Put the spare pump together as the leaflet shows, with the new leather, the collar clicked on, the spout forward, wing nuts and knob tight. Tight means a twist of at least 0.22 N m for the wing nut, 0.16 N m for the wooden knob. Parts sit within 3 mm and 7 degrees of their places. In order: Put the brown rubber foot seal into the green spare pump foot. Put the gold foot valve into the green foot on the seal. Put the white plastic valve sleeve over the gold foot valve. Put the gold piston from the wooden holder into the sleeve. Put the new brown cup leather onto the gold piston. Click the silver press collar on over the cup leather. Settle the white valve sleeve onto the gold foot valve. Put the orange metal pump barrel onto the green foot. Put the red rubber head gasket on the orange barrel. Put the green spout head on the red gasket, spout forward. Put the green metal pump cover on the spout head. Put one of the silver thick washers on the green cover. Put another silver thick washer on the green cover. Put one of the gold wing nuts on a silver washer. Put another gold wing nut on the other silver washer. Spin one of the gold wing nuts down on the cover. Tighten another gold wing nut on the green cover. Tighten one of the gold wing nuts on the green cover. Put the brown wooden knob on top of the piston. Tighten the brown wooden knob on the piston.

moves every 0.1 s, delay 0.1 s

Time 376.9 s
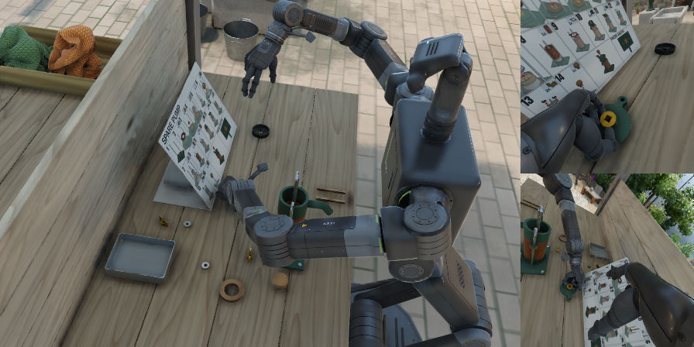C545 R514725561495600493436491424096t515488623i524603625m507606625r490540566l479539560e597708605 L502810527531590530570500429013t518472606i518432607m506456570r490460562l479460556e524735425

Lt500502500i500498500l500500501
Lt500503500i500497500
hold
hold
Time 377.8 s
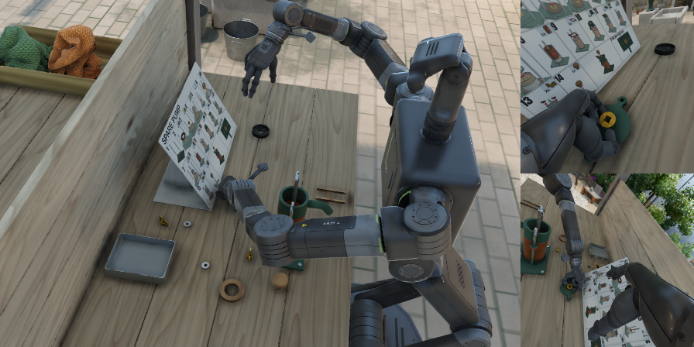C545 R514725561495600493436491424096t515488623i524603625m507606625r490540566l479539560e597708605 L502810527531590530570500429018t518476606i517429607m506456572r490460564l479460558e524735426

Li500499500
Lt499500500
hold
Lt499498501i500501501m500500503r500500502l500501502
Lt499496501i500504501
Lt500496501
Li501505500
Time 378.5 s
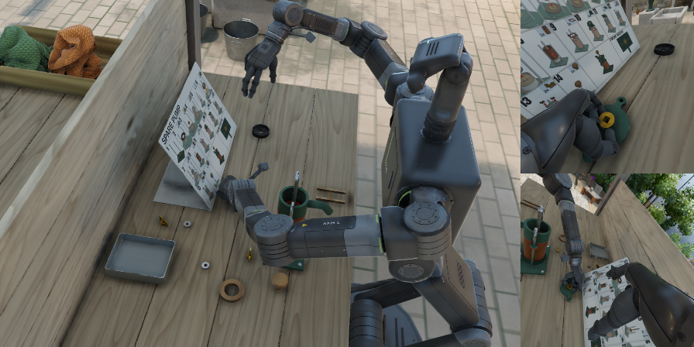C545 R514725561495600493436491424096t515488623i524603625m507606625r490540566l479539560e597708605 L502810528531590530570500429016t518474606i517430607m506457573r490460565l479461559e524735426

Lt500500499i501503499m500500501
Lt500493497i502509496m500500498r500499498l501499498
Lt500486494i502514493m500500497r500500497
Lt501485494i502514493m500500497l501500497
Lt501483494i503516493m500500497r500500497l500500497
Lm500500497
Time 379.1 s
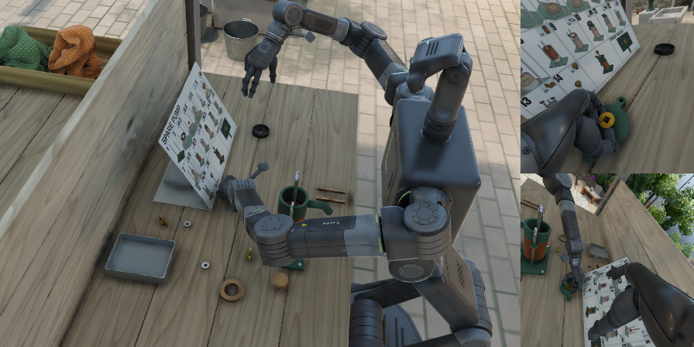C545 R514725561495600493436491424096t515488623i524603625m507606625r490540566l479539560e597708605 L502810528531590530570500429013t517473606i517433607m506457571r491460563l479461557e524735426

Lm500500497r500500497l500500498
Lt501484493m500500497r499500497l501499498
hold
Lm501500497r500499497l500499498
L501499500
